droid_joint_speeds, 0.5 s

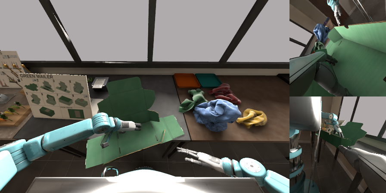R joints -42 62 -9 115 119 -32 -68, 169 -235 855, -22 48 -85, 72 67 19, 24, tips 52 103 78, 28 139 100, 4 146 110. L joints 33 44 -66 116 42 -49 -16, 351 90 872, 19 4 -98, -22 98 0, 96, tips 16 12 123, 21 -106 124, 4 -106 125. Torso joints 399. Base. Head 0 49. Camera 118 0 1453, 66 0 -75, 0 -100 0

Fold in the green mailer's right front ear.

[-0.12, -0.17, 0.05, -0.01, 0.01, 0.09, -0.32, 0.75, 0.000, 0.000, 0.000, 0.000, 0.000, 0.000, 0.000, 0.000, 0.000, 0.04, 0.04, 0.00, -0.07, 0.14, 0.06, -0.10, 0.00, 0.000, 0.000, 0.000, 0.000, 0.000, 0.000, 0.000, 0.000, 0.000, 0.000, 0.000, 0.000, 0.000, 0.00, 0.00]
